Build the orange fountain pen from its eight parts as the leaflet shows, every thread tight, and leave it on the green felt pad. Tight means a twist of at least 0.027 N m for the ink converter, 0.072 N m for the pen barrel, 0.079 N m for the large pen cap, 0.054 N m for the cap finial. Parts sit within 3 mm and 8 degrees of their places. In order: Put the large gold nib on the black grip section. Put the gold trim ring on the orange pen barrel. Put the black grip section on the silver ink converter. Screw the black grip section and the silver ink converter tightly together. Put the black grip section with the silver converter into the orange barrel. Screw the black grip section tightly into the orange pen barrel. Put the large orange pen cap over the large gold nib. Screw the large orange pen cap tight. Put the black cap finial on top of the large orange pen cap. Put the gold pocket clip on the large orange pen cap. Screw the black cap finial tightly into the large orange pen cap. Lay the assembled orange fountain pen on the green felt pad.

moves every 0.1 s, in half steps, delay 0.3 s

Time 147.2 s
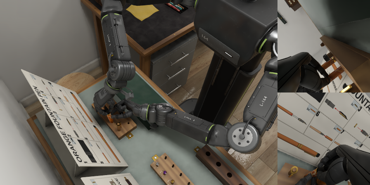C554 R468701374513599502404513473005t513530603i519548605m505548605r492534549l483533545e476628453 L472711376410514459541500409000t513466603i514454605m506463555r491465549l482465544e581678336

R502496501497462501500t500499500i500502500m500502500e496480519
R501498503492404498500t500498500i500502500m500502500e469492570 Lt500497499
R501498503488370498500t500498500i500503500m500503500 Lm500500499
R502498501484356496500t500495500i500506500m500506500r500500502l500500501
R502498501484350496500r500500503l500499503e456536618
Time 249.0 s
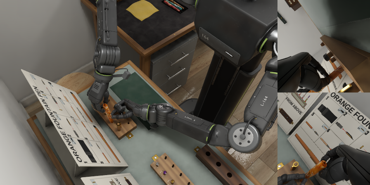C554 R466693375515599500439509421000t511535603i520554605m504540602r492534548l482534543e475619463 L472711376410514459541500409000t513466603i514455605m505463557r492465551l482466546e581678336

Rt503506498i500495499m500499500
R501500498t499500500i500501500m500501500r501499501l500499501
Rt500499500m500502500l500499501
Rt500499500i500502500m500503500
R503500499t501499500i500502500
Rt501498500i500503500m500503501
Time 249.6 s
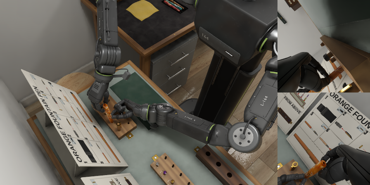C554 R466693375514599501438509422001t510534603i520554605m504540602r492534548l482535543e475618463 L472711376410514459541500409000t513467603i514455605m505463557r492465551l482466546e581678337

Rt502489500i500509500m500514502r500500502l500500501
Rt503484500i500509500m500516502r499501504l501499504
Rt504483500i500506500m501514502r499500504
Rt502492501i500501500m501508501l500499502
Rt500499501i500497500r500500502l500500501
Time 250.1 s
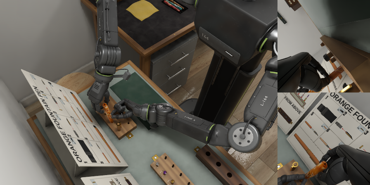C554 R466693374514599501438509422016t511527603i520561605m504550604r492534549l482534544e475618462 L472711376410514459541500409000t513466603i514455605m505463557r492465551l482466546e581678337

Rr500500502l500500501
hold
Rr500500502l500500501
R500500500500482500500l500500501 L494498494t502495499
R503498499497452501500l500500501
R504498498493422501500l500500502
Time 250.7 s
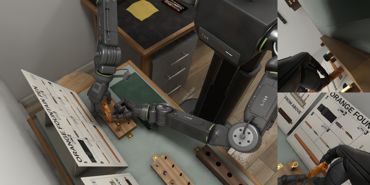C554 R466693374514599501438509422032t513517604i520561605m505561605r492534554l482533548e475618462 L472711376410514459541500409000t513466603i514455605m505463557r492465551l482466546e581678337

R504498498491404500500
R502500497490396501500 L496500495
R502500497488394500500 L494500494r500500499l500500499
R504498498488410500500
R504498498491440500500 Lm500500499
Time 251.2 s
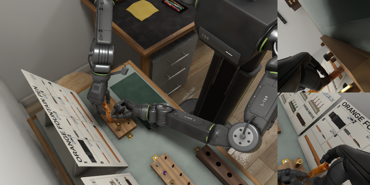C554 R467693374513599504466508406031t513517604i520561605m505561605r492534555l482533550e474623465 L472711376410514459541500409000t513466603i514454605m505463557r492465551l482466546e581678337

L496500495r500500499l500500499
Lm500500498r500499498
Lt502496499
R500500500500498500500
Lt502497499i500504499
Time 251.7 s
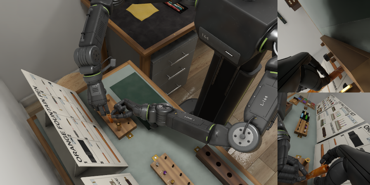C554 R467692374511599504518502402031t513517604i520561605m505561605r492534555l482533550e473634465 L472711376410514459541500409000t513466603i514454605m505463556r492465550l482466545e581678337

Li500503499
Lt501498499m500500501r500500501
Rt500506500i500496500m500495500 Lt501499500i500502499r500501501l500500501
R500500500500502500500t500511500i500490500m500489500 Lm500500502
R500500500501504498500t500512500i500489500m500489500 Lt501496499i501505498m500500501
Rt500504500i500496500m500498500
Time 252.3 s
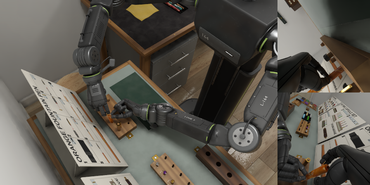C554 R467693374511599504520502402031t513517604i520561605m505561605r492534555l482533550e473635465 L472711376410514459541500409000t513466603i514454605m505463555r492464549l482466545e581678337

R500500500501504498500t501506498i500499499m500498499l500500499
R502500501500504500500t501511496i499497499m500496498r500500497l500500498
R501500498502520501500t501515495i499494498m499493497l501500498
R501498498505546503500l501500498e501460505
R501498498508570502500i499493498m500493497r500500498l501500498
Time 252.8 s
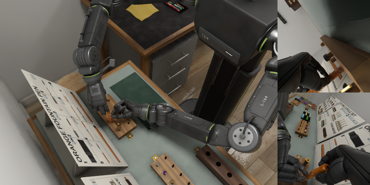C554 R467693374512599505519502402014t513526605i520553605m505553605r492534555l482533550e473635465 L472711376410514459541500409000t513466603i514454605m505463556r492465550l482466545e581678337

R501498498510584503500t502514495r500500498e510416490
R501498498510590503500t503515495i499493498r500500498l500500498
R501498498510594503500t504516494m499493497r500500498l500500498e516436472
R500498500507580504500t505516494r500500498 L494500494
R498498499505554503500t506516494r500500498l500500498
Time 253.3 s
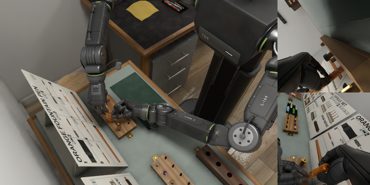C554 R467693374512599505489506401010t511528604i520551605m505551604r492534551l483533547e473627465 L472711376410514459541500409000t513466603i514455605m505463556r492465550l482466545e581678337

hold
hold
Rt508516495r500501499l500501499
hold
hold
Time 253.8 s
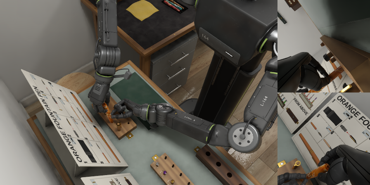C554 R467693374512599504445510417009t509529603i520550605m505551604r492534549l482533544e475619461 L472711376410514459541500409000t513466603i514454605m505463556r492465550l482466545e581678337

R500498500502520501500t509516494r500501499l500501499
R500500500503538502500
R501500498506556501500
R499500497508558502500
R499498497506546501500i498492497m500494498r499501500 L496498495t501495498r500500501
hold
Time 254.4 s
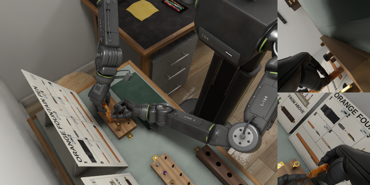C554 R467693374512599504438511422009t510529604i520551605m504550604r492535547l482535543e476618460 L472711376410514459541500409000t513466603i514454605m505463556r492465550l482466545e581678337

L494498494
hold
Rt510517494 Lm500500501
hold
R501500498502504501500 Ll501500501
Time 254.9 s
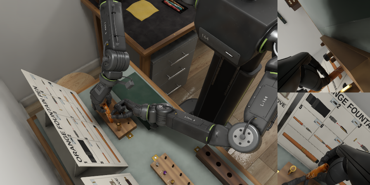C554 R467693374512599504420512441009t510529604i520551605m504549604r491536547l482535543e477616456 L472711376410514459541500409000t513466603i514454605m505463556r492465550l482466545e581678336

R501500498502520501500m500497499
R501500498504538500500 Li500504499r500500501
R501500498506554501500
R499500497508558502500e517492450
R501500498506546501500 L493500496
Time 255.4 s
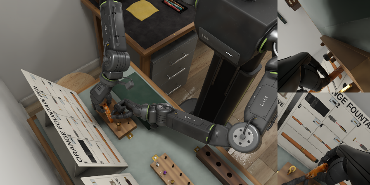C554 R467693374512599504418512444009t511528604i520551605m504548604r491536547l482535543e477616455 L472711376410514459541500409000t513466603i514455605m505463557r492465551l482466546e581678336

hold
Rt510517494i498491497m500501500 L493500496
R499500497
hold
Rt511516494m500497499
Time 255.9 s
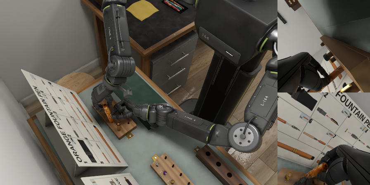C554 R467693374512599504405512472007t511529604i520551605m504546603r491536547l482535543e480615448 L472711376410514459541500409000t514466603i514455605m505463557r492465551l482466546e581678337

R500500500500500500500 Lr500500499
hold
hold
hold
Rt510514495i499492497m500500499
R499500497t504506499i499497499m500501500
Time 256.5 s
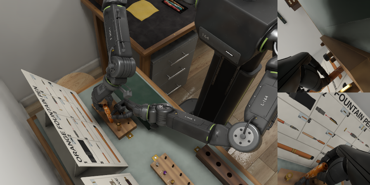C554 R467693374512599504404512473007t511529604i519551605m504545603r491536547l482535543e480615448 L472711376410514459541500409000t513467603i514455605m505463557r492465551l482466546e581678337

R500500496t500499500i500501500
Rt500499500
Rt501499500i500502500m500502501
R501500498501500498500t502499500i500503500m500503500
Rt502496499i500505500m500506500
Rt503491499i500509500m500514501r500500503l500499501
Rt504490500i500506501m501516502r500498505l500498504 L496498495
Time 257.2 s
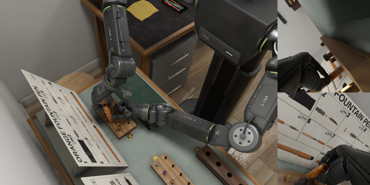C554 R467693374511599503404512473010t509526604i519552605m504546603r491536547l482535543e480615448 L472711376410514459541500409000t513466603i514455605m505463557r492465551l482466546e581678337

Rt502494501m501511502r500499503l500499503 L496498495
Rt501499501m501503501r500498504l501499505
Rr500499504 L494498494
R502500501500498500500l501500503
R500500500498470499500
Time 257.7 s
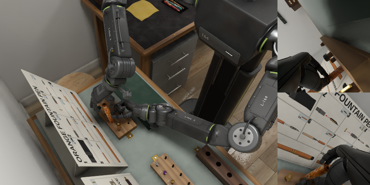C554 R467693373512599504404513473033t513516604i519561606m505562605r491535551l482533545e480615448 L472711376410514459541500409000t513466603i514454605m505463557r492465551l482466546e581678337

R500500500493436496500l500500501
R500500500489404496500e476514567
R501500503487386495500
R501500503484380496500
R501500503484378496500
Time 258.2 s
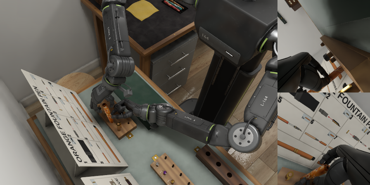C554 R467693373512599505408513462031t513518605i519561606m506561605r491534555l482533549e479616450 L472711376410514459541500409000t513466603i514454605m505463557r492465551l482466546e581678337

R498500499482378495500
R497500501482380495500
R497498498484406496500
hold
hold
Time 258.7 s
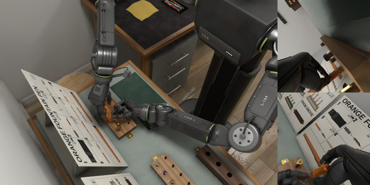C554 R467693374512599507462511408031t513518605i519561606m506561605r491534555l482533550e474622463 L472711376410514459541500409000t513466603i514454605m505463557r492465551l482466546e581678337

hold
hold
R502500501500498500500
hold
hold
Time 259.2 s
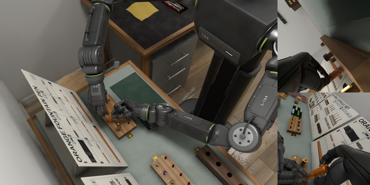C554 R467693373511599505502505400031t513518605i519561606m506561605r491534555l482533550e473631465 L472711376410514459541500409000t513466603i514454605m505463557r492465551l482466546e581678337

hold
hold
R499498502498502499500t500503500i500496500m500498501
Rt500505500i500493500m500496501
Rt500505500m500495500 L496498495
R500500500500504500500t500505500i500493500m500494500
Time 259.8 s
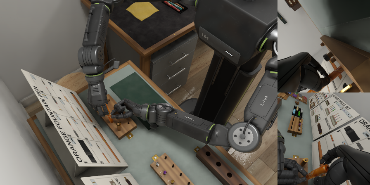C554 R467693374511599505503505400031t513518605i519561606m506561605r491534555l482533550e473632465 L472711376410514459541500409000t513466603i514454605m505463557r492465551l482466546e581678337

Rt500505500i500493500m500494500
R502500501502504501500i500494500m500494500 L494500494t500496499i501505498l500500499
R502500501502510501500t499505500m500494500
R502500501504532500500t500504499i500496499m500498499e503466495
R500500500508560502500t501510496i499493497m499496497r500500499l500500499 L496498495
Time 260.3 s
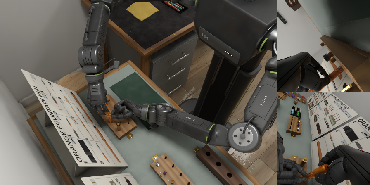C554 R467693374512599504501504400015t513525605i520551606m506554606r491534555l482533550e473632466 L472711376410514459541500409000t513466603i514454605m505463557r492465551l482466546e581678337

R503500499510580503500t502516494i498490496m499494496r500500497l500500498 Li501506498
R501498498510586503500t503518493m499493496l501500498 Ll500500501
R501496498505566503500t504519493i498490496m500492497l501501498 L495498493
Rt506519493r500500498l501501498
R498498499501518503500t508519493m500491496r500500498
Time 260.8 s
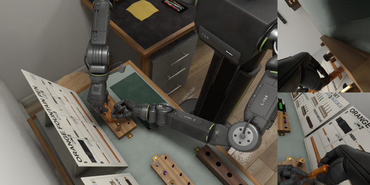C554 R467693374512599505471508405010t510527604i520548605m505551604r491534553l482533548e473625465 L472711376410514459541500409000t513466603i514454605m505463557r492465550l482466546e582678337

Rt509520493r500500498l500500498
R500498500t509522491i498489495m499489495r500500498l500500498
Rt510522491m499490495r500501498
Rr500501498l500500498
R500498500501502498500r500501498l500501499
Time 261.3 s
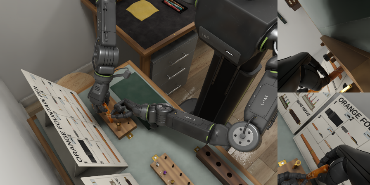C554 R467693374512599504450509414009t509528604i520548605m505551605r491534550l482534545e475619462 L472711376410514459541500409000t513465603i514454605m505463557r492465551l482466546e582678337

R500498500503516499500
R501498498504532500500
R501498498506546501500t510522491r500501499l500501499
R501498498505550503500
R498496499505538503500
hold
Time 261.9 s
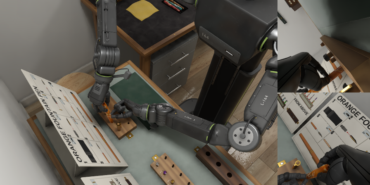C554 R467693374512599504445510417008t511528604i521546605m505551605r492535548l482535543e475618461 L472711376410514459541500409000t513465603i514454605m505463557r492465551l482466546e582678337

R498498499502510501500
R500498500
Rt503520491i497490496m500487494
Rt495514494m500489496
Rt496513494i497492497
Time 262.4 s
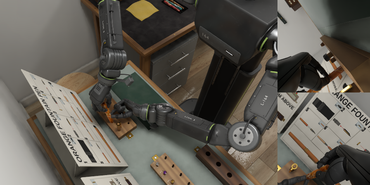C554 R467693374512599504428512432006t517530603i521545604m505551605r492536547l482535542e476616457 L472711376410514459541500409000t513465603i514453605m505463557r492465551l482466546e582678337

Rt495506498i498498499m500495498r500500501l500500501 Lt501498499
Rt493492502i501508501m500505500r500499503l501498505 Li501508498
Rt493482503i501516501m500511500r500499505l500499505
Rt493480503m500511500r500499504l501498506
Rt494482501i500511500m500509500
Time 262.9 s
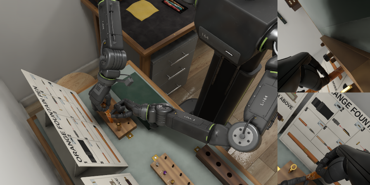C554 R467693374512599504427512433000t520536602i519544604m505550605r492536547l482535543e476616457 L472711376410514460541500409000t513465603i514453605m505463557r492465551l482466546e582678337

Rt498493500i500505500m500503500r500500502 Li501506497
Rt500499500l500500501 Ll500500499
R501500498r500500502 Lm500500499
hold
R501500498500494500500t500501500 Li501507498
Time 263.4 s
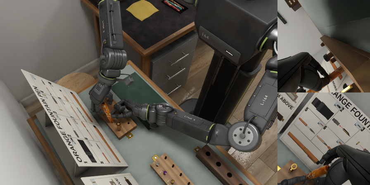C554 R467693374512599504427512433034t512515604i520561605m505562605r492535552l482533550e476616457 L472711376410514459541500409000t513465603i514454605m505463557r492465551l482466546e582678337

R502500501494462499500r500499501 Lm500500501r500500501l500500501
R501502503490426497500
R500502504484396496500
R498504503481382496500
R496502502480376495500
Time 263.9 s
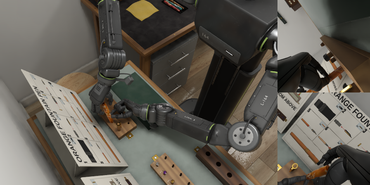C554 R467693374512599505434512426033t512516605i520562605m505562605r492534555l482533550e476617458 L472711376410514459541500409000t513465603i514453605m505463557r492465551l482466546e582678337

R497502501478380494500 Lt500497499
R497500501482410495500
R500500500486446497500
hold
hold
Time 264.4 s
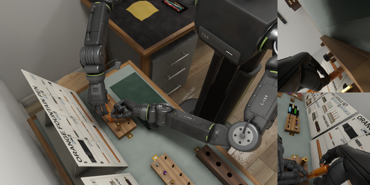C554 R467694374512599505504504400033t512517605i520562605m505562605r492534555l482533550e473630466 L472711376410514459541500409000t513465603i514454605m505463558r492465551l482466547e582678337

hold
hold
R499500502501500498500
Rt500503500i500498500m500498500
R499500502501502498500t500506500i500496500m500495500
Ri500496500
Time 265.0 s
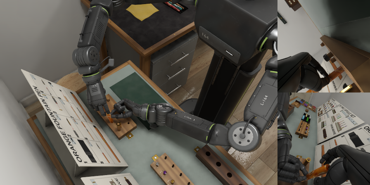C554 R467694374513599502520499402033t512517605i520562605m505562605r492534555l482533550e473636466 L472711376410514459541500409000t513465603i514454605m505463558r492465551l482466547e582678337

R500500500501504498500t500505500i500496500m500495500
R500500500500504500500t500505500i500496500m500495500
R500500500500504500500t500504500i500496500m500495500
R501500498502508501500t500505500i500496500m500495500
R501498498504530500500t500505500i500496500m500495500e501472503
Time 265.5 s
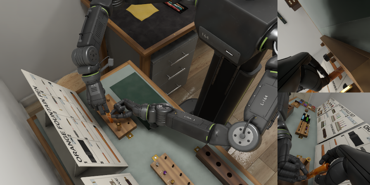C554 R466694375514599502519499402023t513522605i520558605m505557605r492534555l482533550e473636466 L472711376410514459541500409000t513465603i514454605m505463558r492465551l482466547e582678337

R503498499509556500500t500505500i500496500m500499500
R503498499511576501500t500500499i500495500m500501500
R503498499511584501500t501505499i499499500m500497499
R503498499511588501500t502513496i498495498m500492497r500500499l500500499
R501498498511584501500t503521493i498493497m500490496r500500497l500500498e512448475
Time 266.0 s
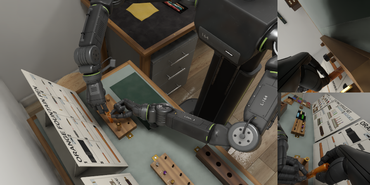C554 R466694375514599502506501400013t512527605i520552605m505552606r492534555l482533550e473633467 L472711376410514459541500409000t513465603i514454605m505463558r492465551l482466547e581678337

R501498498508564502500t504522491i498491496m499489495l501500498
R499498497t505521492l501500498
R499498497502518501500t506520492i498491497r500500498l501500498
Rr500500498l500500498
Rt507520492r500500498l500500498
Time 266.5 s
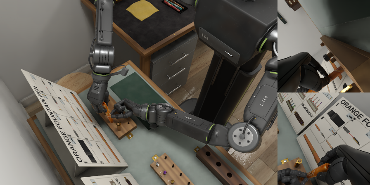C554 R466694375514599502454509412010t510529604i520551605m506551606r492534553l482533548e474621464 L472711376410514459541500409000t513465603i514453605m505463558r492465551l482466547e581678337

hold
R498498499500502500500r500500498l500500498 L495500493
R498498499503514499500
R501498498503528499500
R501498498504540500500
R501498498506544501500t508520492r500501499l500501499
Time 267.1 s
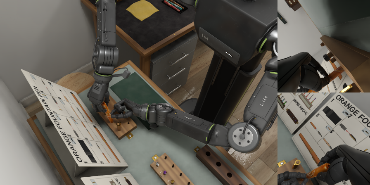C554 R466694375514599502447509416009t510529604i520551605m504550605r492533550l482533545e475620463 L472711376410514459541500409000t513465603i514454605m505463558r492465551l482466547e581678337

R499498497504534500500
hold
Rt510520492i498491496r500501499l500501499
hold
hold
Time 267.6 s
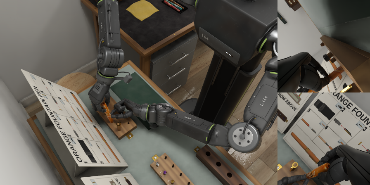C554 R466694375514599502430511430008t509530604i520551605m504550605r492534548l482534544e476619460 L472711376410514459541500409000t513465603i514454605m505463558r492465551l482466547e581678337

Rt511520492i498490496m500493497r499501499
R501498498502502501500
R501498498503514499500
R501498498504528500500i497488496m501497498r500501500
R501498498506540501500 Lt501496499i501505498
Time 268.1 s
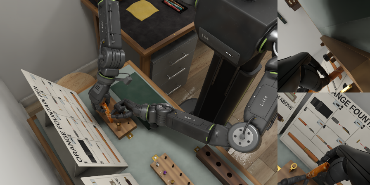C554 R466694375514599501427511432008t510529604i520551605m504547604r492535547l482535543e476619460 L472711376410514459541500409000t513465603i514454605m505463558r492465551l482466547e581678337

R501498498506544501500e511488465
R501498498504534500500 L494498494
hold
R499500497i498487495m499499500 Li501505499
hold
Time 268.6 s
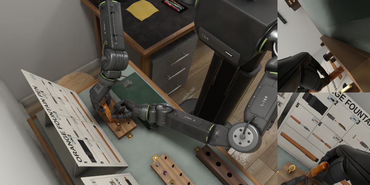C554 R466694375514599502417513446007t511530604i520552605m505546603r491536547l482535543e477618457 L472711376410514459541500409000t513466603i514454605m505463558r492465551l482466547e581678337

hold
Ri498488495m500497498 Lt500495498
R500500500 L494500494
hold
hold
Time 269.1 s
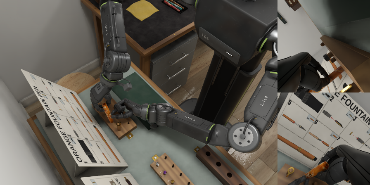C554 R466694375514599501412513454005t511530604i520552605m504543602r491536547l482535543e477617455 L472711376410514459541500409000t513466603i514455605m505463558r492465551l482466547e581678337

hold
Rt509516493i498489496m500500501
Rt504507498i499495499m500500501
R500498496t500499500i500501500m500501500
Rt500499500
Rt501499500i500502500m500502500
Rt501499500i500502500m500503500
